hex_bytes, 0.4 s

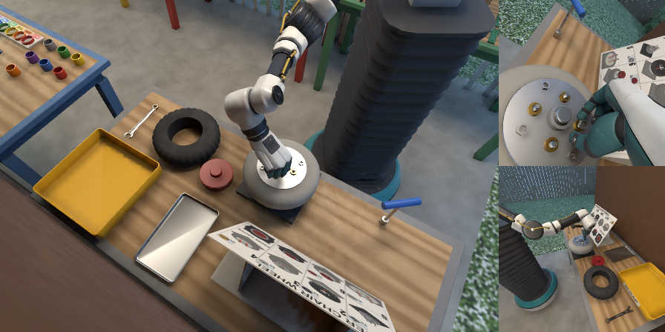R 66 750 436, 0 100 0, 73 0 -68, 9, tips 14 30 125, 15 64 126, 7 44 74, -10 41 66, -22 39 60. Base. Camera 887, -1 86 51, 100 1 0

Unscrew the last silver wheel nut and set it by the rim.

7C483D80B805806800E90800800800800800800800800800800800800800800800800800800
